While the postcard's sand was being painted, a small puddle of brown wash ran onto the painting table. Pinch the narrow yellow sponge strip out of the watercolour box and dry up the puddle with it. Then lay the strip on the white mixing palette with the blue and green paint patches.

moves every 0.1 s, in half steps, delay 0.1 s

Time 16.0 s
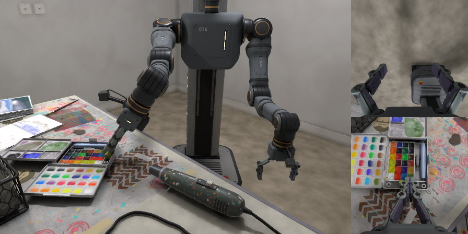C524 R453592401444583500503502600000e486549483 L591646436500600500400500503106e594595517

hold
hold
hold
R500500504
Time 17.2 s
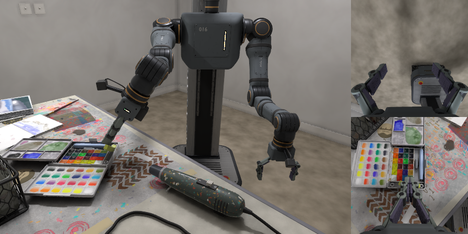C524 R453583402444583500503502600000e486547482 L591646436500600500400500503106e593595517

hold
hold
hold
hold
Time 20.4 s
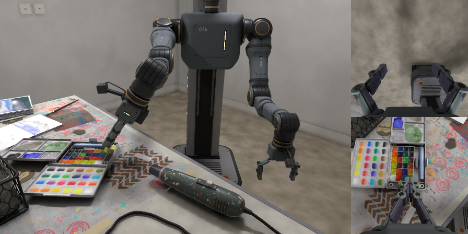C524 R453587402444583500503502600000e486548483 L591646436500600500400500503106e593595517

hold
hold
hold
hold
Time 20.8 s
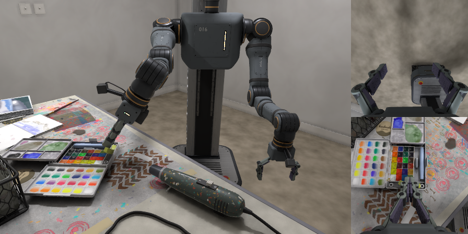C524 R453587402444583500503502600000e486548483 L591646436500600500400500503106e593595517

hold
hold
hold
hold
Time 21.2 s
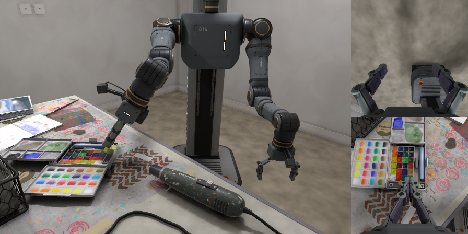C524 R453587402444583500503502600000e486548483 L591646436500600500400500503106e593595517

hold
hold
hold
hold
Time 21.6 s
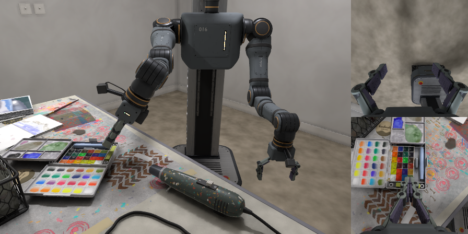C524 R453587402444583500503501600000e486548483 L591646436500600500400500503106e593595517

R500496504500500500531
hold
hold
hold
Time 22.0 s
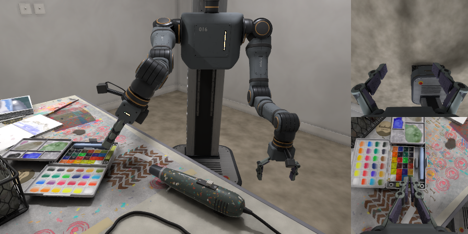C524 R453586402444583501503501600009e486548483 L591646436500600500400500503106e593595517

hold
hold
R503502503
R506508499500502500500
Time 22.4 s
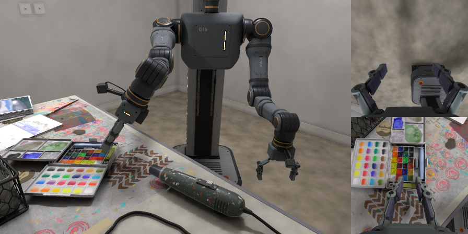C524 R453586402444583501503501600031e486548483 L591646436500600500400500503106e593595517

R508514499
R507516501
R503518503
R502516504
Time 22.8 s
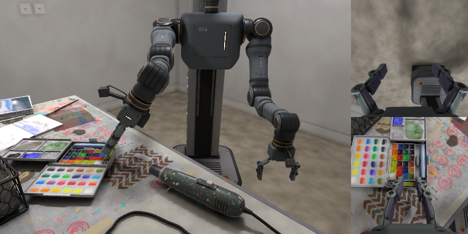C524 R454589401444583501504501600031e486545482 L591646436500600500400500503106e593595517

R500514504
hold
hold
hold
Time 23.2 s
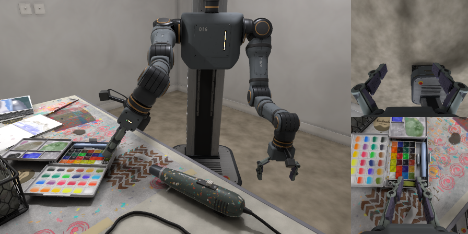C524 R454591401444583501504501600031e486544482 L591646436500600500400500503106e593595517

hold
R501500506
hold
hold
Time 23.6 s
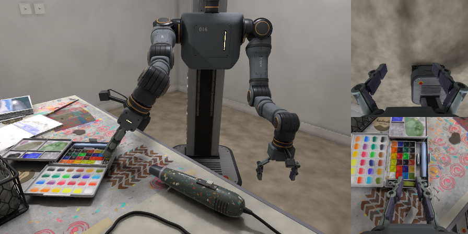C524 R454591401444583501504501600031e486544482 L591646436500600500400500503106e593595517

hold
R500502504
R500504504
hold
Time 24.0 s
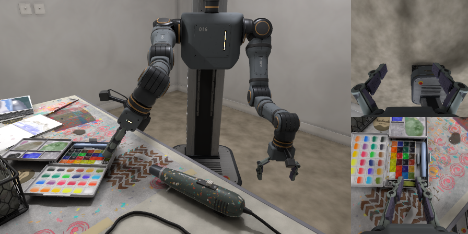C524 R454591401444583501504501600031e486545482 L591646436500600500400500503106e593595517

hold
hold
hold
R499502507
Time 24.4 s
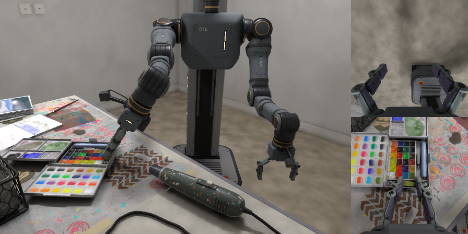C524 R454591401444583501504501600031e486544482 L591646436500600500400500503106e593595517

hold
hold
hold
hold
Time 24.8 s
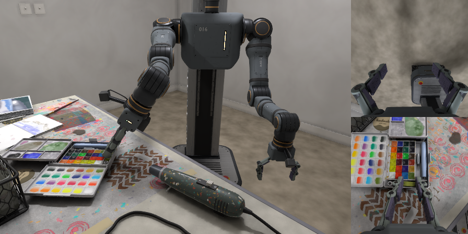C524 R454591401444583501504501600031e486545482 L591646436500600500400500503106e594595517

hold
R500502504500502500490
R500502504500502500490
R500502504500500500490
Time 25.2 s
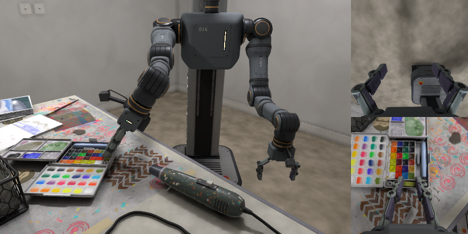C524 R454591401444583501504501600031e486545482 L591646436500600500400500503106e594595517

R501502506499500498490
R501502506499500498490
R501502506499500498490
R501502506500500500492
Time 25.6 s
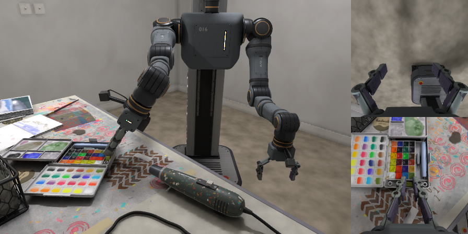C524 R454591401444583501505502600012e486545482 L591646436500600500400500503106e594595517

R500502504500500500494
R500502504
hold
hold
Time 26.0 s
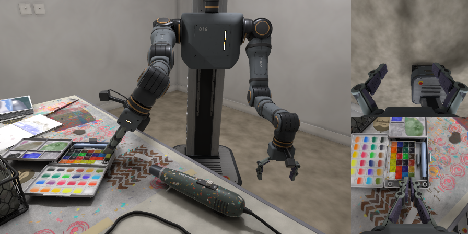C524 R454591401444583501505502600003e486545482 L591646436500600500400500503106e593595517

hold
hold
hold
hold
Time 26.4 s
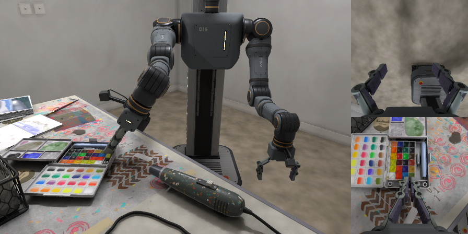C524 R454591401444583501505502600003e486545482 L591646436500600500400500503106e594595517

hold
R501502506500500500495
hold
hold
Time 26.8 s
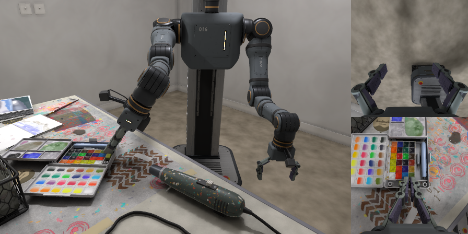C524 R454591401444583501505502600003e486545482 L591646436500600500400500503106e594595517

hold
hold
hold
hold
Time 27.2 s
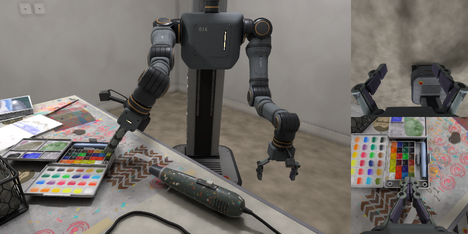C524 R454591401444583501505502600000e486545482 L591646436500600500400500503106e594595517

hold
R500498504
R500490504
R500478504
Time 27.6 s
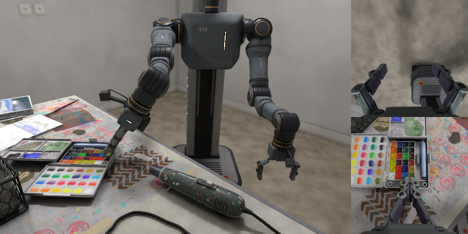C524 R454591401444583501505502600000e486545482 L591646436500600500400500503106e594595517

R500466504
R500456504
R500450504
R500454504
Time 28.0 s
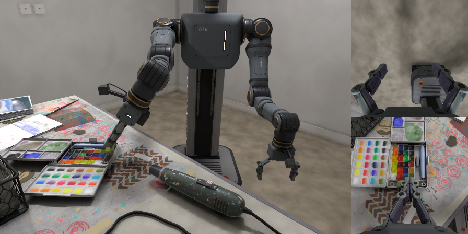C524 R454586401444583501504502600000e486545482 L591646436500600500400500503106e593595517

R501470506
hold
hold
hold
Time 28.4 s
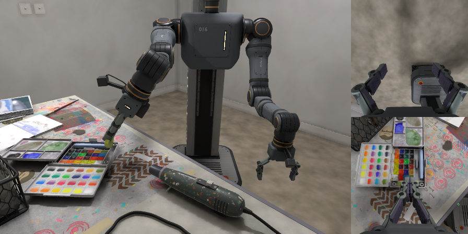C524 R454582401444583501505502600000e486543482 L591646436500600500400500503106e593595517

hold
hold
hold
hold
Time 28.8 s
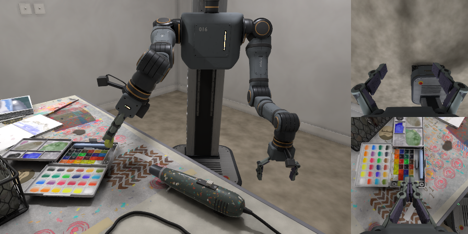C524 R454582401444583501505502600000e486543482 L591646436500600500400500503106e593595517

hold
hold
hold
hold
